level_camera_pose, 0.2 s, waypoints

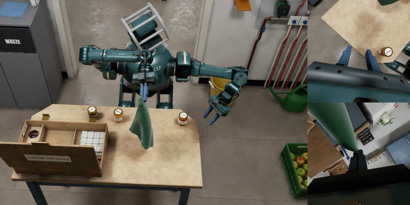R -9 1185 1054, -4 38 -92, 92 -35 -18, 2. L 321 1396 1109, -47 85 -26, -48 0 88, 40. Base. Camera 1586, 2 75 66, 100 -3 0
R498796513496538408592465482002 L580849527453585474452500588040 B500500500

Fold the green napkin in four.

R498796513493540409584453473000
